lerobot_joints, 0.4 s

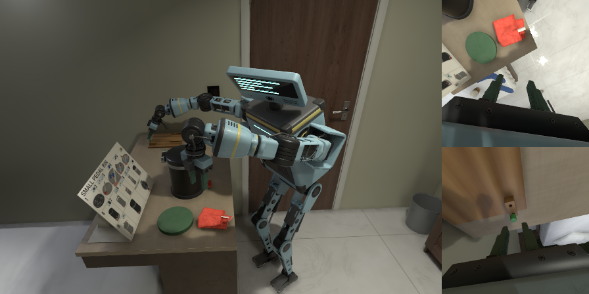R joints 116 70 -109 48 -84 51 9, 545 -753 968, 43 -25 -87, 50 86 0, 28. L joints 134 20 -95 51 105 -106 -129, 608 202 1203, 1 0 -100, -30 95 0, 50. Torso joints 454. Base. Camera 892 896 1773, -42 -76 -50, -86 50 -5
{"right_j1.pos": 115.9, "right_j2.pos": 70.1, "right_j3.pos": -109.5, "right_j4.pos": 48.4, "right_j5.pos": -83.7, "right_j6.pos": 50.7, "right_j7.pos": 9.3, "right_grip.pos": 25, "left_j1.pos": 134.2, "left_j2.pos": 19.8, "left_j3.pos": -94.8, "left_j4.pos": 51.4, "left_j5.pos": 105.1, "left_j6.pos": -105.9, "left_j7.pos": -129.5, "left_grip.pos": 46, "t1.pos": 454.3, "forward.pos": 0.0, "left.pos": 0.0, "turn_left.pos": 0.0}

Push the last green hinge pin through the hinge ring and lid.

{"right_j1.pos": 111.7, "right_j2.pos": 69.0, "right_j3.pos": -108.8, "right_j4.pos": 46.4, "right_j5.pos": -80.7, "right_j6.pos": 47.7, "right_j7.pos": 7.5, "right_grip.pos": 20, "left_j1.pos": 134.2, "left_j2.pos": 19.8, "left_j3.pos": -94.8, "left_j4.pos": 51.5, "left_j5.pos": 105.1, "left_j6.pos": -105.9, "left_j7.pos": -129.5, "left_grip.pos": 46, "t1.pos": 454.3, "forward.pos": 0.1, "left.pos": -0.1, "turn_left.pos": 0.0}
